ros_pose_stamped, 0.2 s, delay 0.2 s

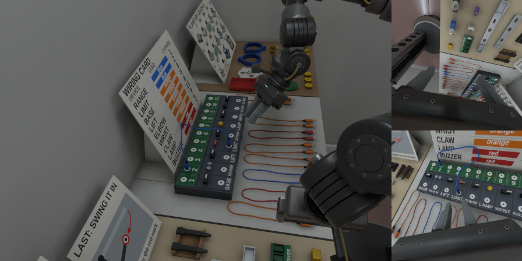R 530 -40 142, 55 30 -78, 48 -88 -1, 25. L 379 392 244, 0 -42 -91, 100 0 0, 100. Base. Camera 469 762 739, 23 -75 -63, -97 -23 -8
right_pose: {position: {x: 0.5302, y: -0.0403, z: 0.1416}, orientation: {x: -0.915, y: -0.232, z: -0.321, w: 0.084}}
right_gripper: {position: 0.0245}
left_pose: {position: {x: 0.3795, y: 0.3919, z: 0.2440}, orientation: {x: 0.690, y: 0.691, z: -0.153, w: 0.153}}
left_gripper: {position: 0.1000}
base: {forward: 0.0000, left: 0.0000, turn_left: 0.000}

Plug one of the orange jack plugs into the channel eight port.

right_pose: {position: {x: 0.4811, y: -0.0537, z: 0.1702}, orientation: {x: -0.962, y: -0.195, z: -0.187, w: 0.038}}
right_gripper: {position: 0.0215}
left_pose: {position: {x: 0.3795, y: 0.3922, z: 0.2438}, orientation: {x: 0.690, y: 0.691, z: -0.153, w: 0.153}}
base: {forward: 0.0001, left: 0.0000, turn_left: 0.000}
